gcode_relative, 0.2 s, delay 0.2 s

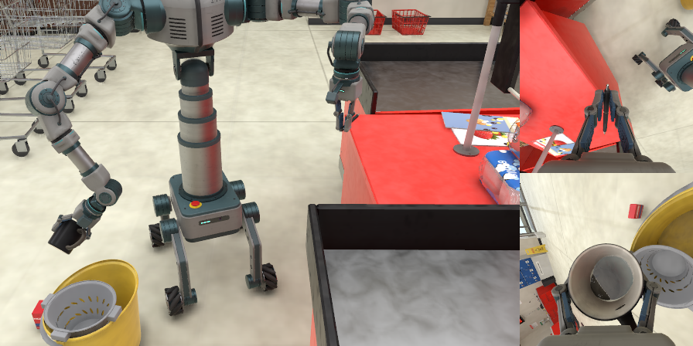R 263 -501 491, -19 -69 -70, 16 68 -71, 76. L 579 279 886, -6 8 -100, -78 -62 0, 11. Base. Camera 1582 -316 1405, -81 29 -50, 34 94 -1

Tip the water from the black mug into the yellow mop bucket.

T1 G91 G1 X-1.1 Y2.3 Z-0.6 A-4.0 B-3.8 C0.1 S65.8
T2 G91 G1 X0.0 Y0.0 Z0.0 A0.0 B0.0 C0.0 S0.1
